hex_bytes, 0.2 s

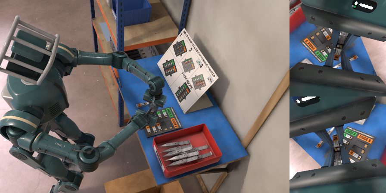R 109 1288 889, 32 66 68, 90 0 -43, 20. L 120 1273 914, 0 100 0, -90 0 43, 21. Base. Camera 1378, 5 79 62, 100 -6 0

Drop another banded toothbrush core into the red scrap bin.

800800800800800800FFF7FE8017FB800800800FED800800800
